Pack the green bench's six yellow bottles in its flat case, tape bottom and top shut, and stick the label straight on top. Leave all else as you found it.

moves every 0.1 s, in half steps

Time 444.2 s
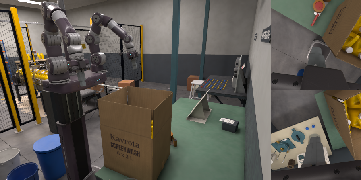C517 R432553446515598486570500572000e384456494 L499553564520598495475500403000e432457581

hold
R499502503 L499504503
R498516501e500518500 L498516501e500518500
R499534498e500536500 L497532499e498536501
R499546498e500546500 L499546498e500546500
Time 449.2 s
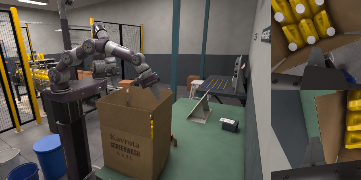C517 R533574448548586483424550542000e441508480 L462575504514595473410501457000e430474568

R585524507496498481500 L404524506501528502500
R569544509498498485500 L425550506501522502500
R541568507501500493500 L459578500
R511582508503500501500 L490588494
R477560516505500513500 L519566485498496501500
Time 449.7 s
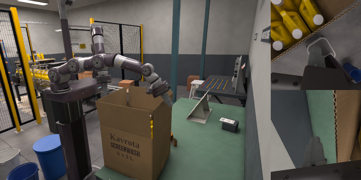C517 R547588449554582483428556541000e450528479 L448589505509596472404501470000e430478561

R451528528507502521500 L539530476498490501500
R438502537507502521500 L549510472495486498500
R431498541508502518500 L553506472494486497500
R432502538507502517500 L555508471491488496500
R436510536506500515500 L557514470490488494500
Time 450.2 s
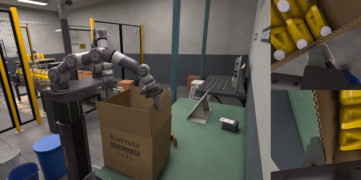C517 R532592457540591488421541545000e446517482 L460595497513594470408500461000e436483552

R438518537506500515500 L558522469489488492500
R438524537506502519500 L555528471490490494500
R439532534507502521500 L548534475490492494500
R441538533508500523500 L543542478490494494500
R444542531507500521500 L532550484493494495500
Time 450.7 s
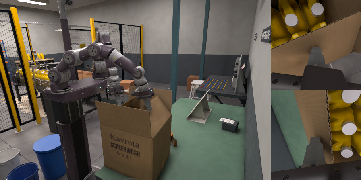C517 R518600466525596494416525548000e443511485 L472604490519591463411500454000e444491543

R449548528506502519500 L523556492
R454554524504502516500 L511562499498498497500
R459558521504500516500 L497564504
R465562520503500514500 L484564512501500502500
R470560517503500514540 L475560516506502503500
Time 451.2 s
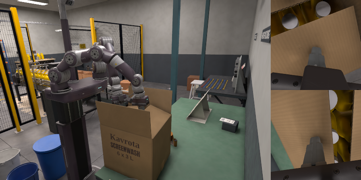C517 R508614471512599497413512549000e445516486 L476618488522589460412500452000e449503536

R466540517503502514540 L478542515506502503500
R461516520503502514540
R460504523502500512540
R465506520503500510540
R481518511501500506525
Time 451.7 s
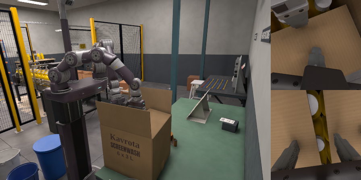C517 R499620476502600499413502549081e446517487 L474623489521590462412500452000e449506534

R491528505 L492498507504502503500
R498520501 L488464516510502506500
L482424526517500509500
R498500501 L486398533517498509500
L493396536514496508500
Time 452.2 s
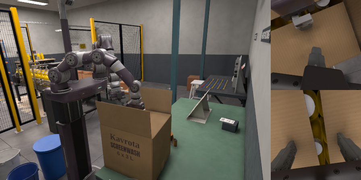C517 R498623476500600500413500549093e447520488 L472610494517594469412500452000e446495541

L510400542510490506500
L523406549506486503500
L529408552504484503500
L531410556503482501500
L539416561503480501500
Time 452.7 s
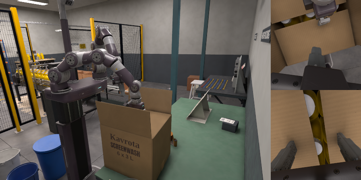C517 R498623476500600500413500549093e447520487 L478586505517595475418500442000e440480559

L541428560503480501500
L527456540503486501500
L510482517502494499500
hold
hold
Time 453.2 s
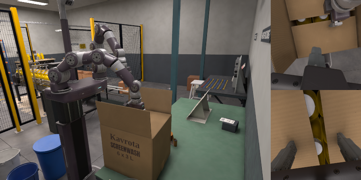C517 R498623476500600500413500549093e447520487 L484576514520595477424500435000e437476567

hold
hold
hold
L497498499
hold
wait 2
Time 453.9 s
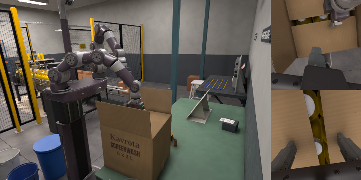C517 R498623476500600500413500549093e447520487 L484576513520595477424500435000e437476567

L529490532500488500500
L560484562500476500500
L577488576500468500500
L580496577500466500500
L582500576502466499500
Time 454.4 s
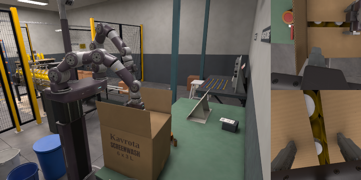C517 R498623476500600500413500549093e447520487 L498574527523595481439499421000e441475570

L582504576502468499500
L578514573501468497500
L570528566501470497500
L545560543
L517584513
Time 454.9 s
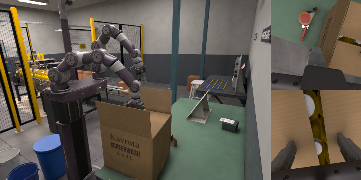C517 R498623476500600500413500549093e447520487 L516581543527596487460499409000e452480571

L490578483501504497500
L475552459501512497500
L466526444501518497500
L460508438500520500500
L459502436500520500500
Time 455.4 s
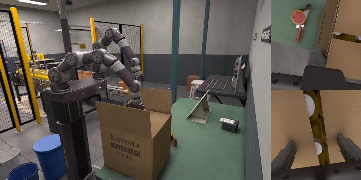C517 R498623476500600500413500549093e447520488 L511594533526595485450500413000e457485564

L461504435500520500500
L461512435498520501500
L462520437498520501500
L463532443498520501500
L465542446498518501500
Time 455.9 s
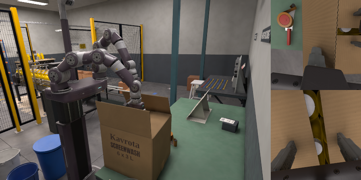C517 R498623476500600499413500549094e447520488 L502598517523595481436501423000e455487556

L470552455498514501500
R496496500502500499460 L476558465500510500500
R485462502500500491460 L485540481500506500500
R471424502496498484460 L492518493
R464400502495498480460
